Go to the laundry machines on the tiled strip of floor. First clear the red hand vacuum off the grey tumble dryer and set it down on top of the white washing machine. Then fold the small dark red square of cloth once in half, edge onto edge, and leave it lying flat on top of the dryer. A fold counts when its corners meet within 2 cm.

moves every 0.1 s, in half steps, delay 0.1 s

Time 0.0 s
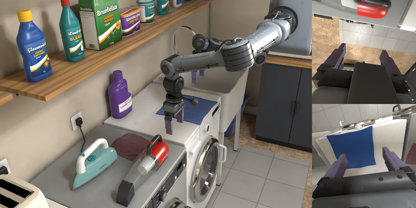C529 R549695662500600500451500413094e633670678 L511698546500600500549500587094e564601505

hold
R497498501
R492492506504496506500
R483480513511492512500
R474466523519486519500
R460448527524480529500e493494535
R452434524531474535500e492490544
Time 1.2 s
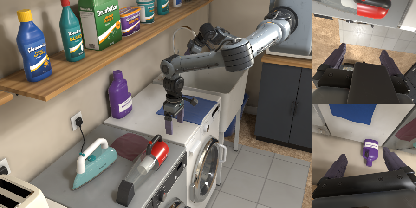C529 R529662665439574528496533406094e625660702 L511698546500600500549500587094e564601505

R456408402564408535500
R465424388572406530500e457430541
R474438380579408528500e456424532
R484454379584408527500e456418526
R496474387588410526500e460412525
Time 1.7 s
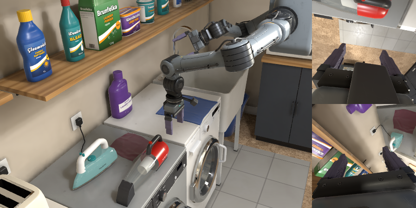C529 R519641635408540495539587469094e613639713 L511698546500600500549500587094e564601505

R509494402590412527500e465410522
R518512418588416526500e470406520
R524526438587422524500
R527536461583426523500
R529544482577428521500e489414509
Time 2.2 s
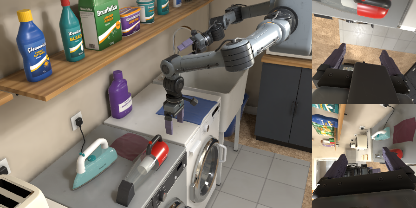C529 R523643613419540457502575566094e605614718 L511698546500600500549500587094e564601505

R528546503572434517500e493414510
R525544519565442515500e496422505
R522540530556448510500e497428501
R519536538548454507500e502434501
R515526538541462505500e506444502
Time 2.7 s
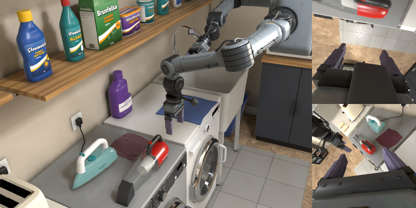C529 R531656618442563448445518582094e605593719 L511698546500600500549500587094e564601505

R514522536533468502500e503456497
R512514529525476502500e503464497
R508510521516484501500
R504506514511490499500
R500502506
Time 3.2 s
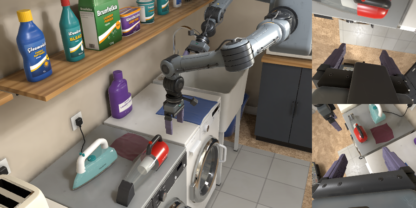C529 R533660625452573451430501571094e606584719 L511698546500600500549500587094e564601505

hold
hold
hold
L498482514500508500460
L497462528500516500460
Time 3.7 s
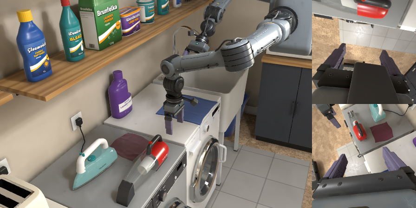C529 R533660625452573452429500570094e605584719 L511697547500600500551500586094e564601505

L495444542500524500460
L494434551500528500500
L495436549500528500463
L497446543500524500500
Re500502500 L497450541501522498500e478470522
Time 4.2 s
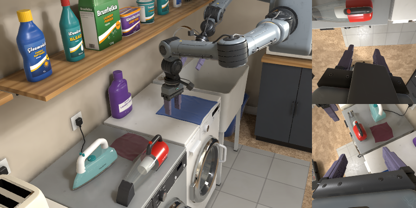C529 R533660625452573452429500570094e605584719 L510681560499600500570500571054e560598509

L495446542499524497500e477448526
L492436546500526500500e478440529
L495432549500528500500e479440533
L495428553500530500500e479436539
L494426557500532500500e482434543
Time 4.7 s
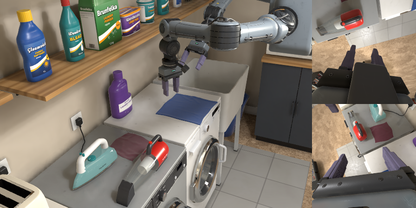C529 R533660625452573452429500570094e605585719 L508663573500600500586500551045e553583517

L492426556500532500500e483440545
L493438546500526500500e488446542
L497454535500518500500
L500472521500512500500
L499490508
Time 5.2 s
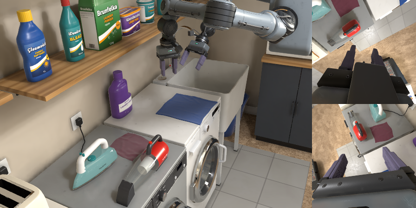C529 R533660625452573452429500570094e606585719 L507648584500600500595500531045e551570526

hold
hold
hold
B502502502
B508508509
B517518519
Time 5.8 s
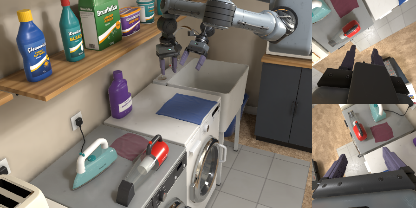C529 R530660622453573451428500569094e603585718 L505649580500600500595500532045e550570525

B525528529
B532536537
B537541543
B539544546
B540545546
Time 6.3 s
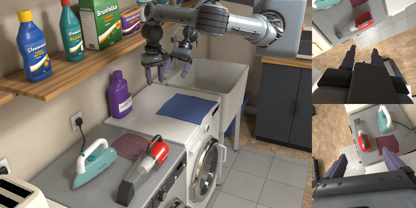C529 R507660596460573445419500558094e564585699 L487648551500600500589500545045e540570500

B538543544
B534538540
B528532534
B521523525
B513514515
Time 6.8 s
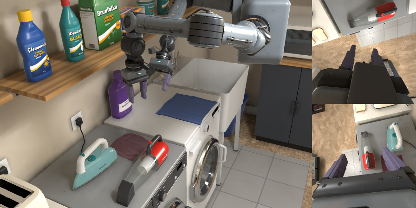C529 R487660565468573440411500546094e529585676 L474648518500600500582500557045e533570476

hold
hold
hold
hold
hold
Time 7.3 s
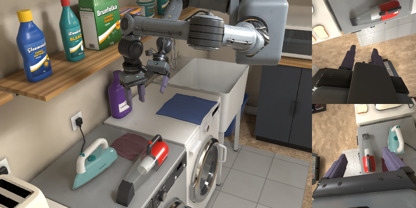C529 R486660563469573439411500546094e527585674 L474648516500600500582500558045e533570474

hold
hold
R500506500e500506500 L500506500e500506500
R500516500e500516500 L500516500e500516500
R500528500e500528500 L500528500e500528500
R500536500e500536500 L500536500e500536500
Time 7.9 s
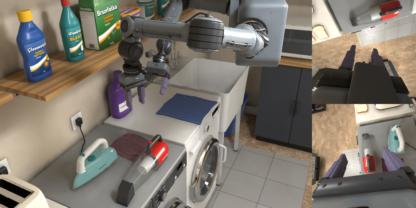C529 R486663563469573439411500546094e526588674 L474652516500600500582500558045e533574474

R500542500e500542500 L500542500e500542500
R500548500e500546500 L500550500e500546500
R500552500e498548499 L500552500e500548500
R500548500e500546500 L502548501e501546498
R500542500e500544500 L500542500e501542498
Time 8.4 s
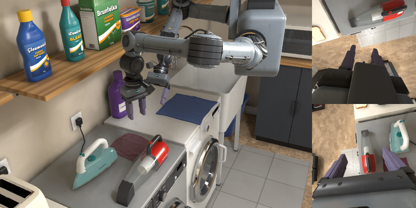C529 R486677563469573439411500546094e526601674 L474665516500600500582500558045e533586474

R500540500e500540500 L500540500e500540500
R500542500e500540500 L500540500e500540500
R500540500e500540500 L500538500e500540500
R500540500e500540500 L500540500e500540500
R500538500e500540500 L500540500e500540500
